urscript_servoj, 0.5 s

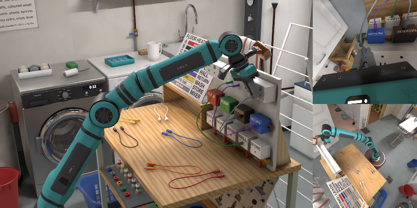R joints 36 27 40 -3 87 -29, 781 -533 340, 32 -30 -90, 16 95 -26, 13. Camera -379 -1627 932, 50 78 -37, 83 -56 -4
servoj([0.6227, 0.4658, 0.7040, -0.0558, 1.5189, -0.5144])
rq_move(226)

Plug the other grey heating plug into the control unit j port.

servoj([0.6134, 0.5022, 0.6481, -0.0600, 1.5415, -0.5072])
rq_move(254)
